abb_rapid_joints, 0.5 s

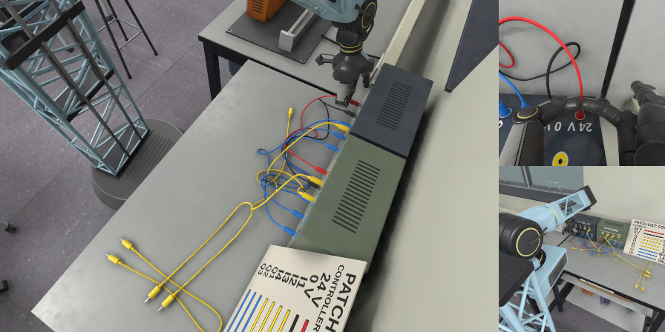R joints 11 93 55 67 -98 50 -15, 907 213 55, 30 -5 -95, 16 99 0, 0, tips 0 -12 159, 30 95 176, 0 7 161, -30 94 176. Torso joints 852. Camera 811 -469 712, -15 44 -89, 93 37 3
MoveAbsJ [11.1,92.7,54.8,67.0,-98.1,49.9,-15.2], vmax, fine, tool0;
g_MoveTo 0.0;
Set_thumb [0.0,-12.1,158.8];
Set_index [30.3,94.8,176.4];
Set_middle [0.0,7.3,161.2];
Set_ring [-30.3,94.4,176.4];
Set_torso [852.5];

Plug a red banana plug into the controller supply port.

MoveAbsJ [10.9,93.9,56.1,64.4,-98.0,50.4,-17.6], vmax, fine, tool0;
Set_thumb [0.0,2.8,149.0];
Set_index [30.3,94.6,176.5];
Set_middle [0.0,-16.6,144.4];
Set_ring [-30.3,94.1,176.3];
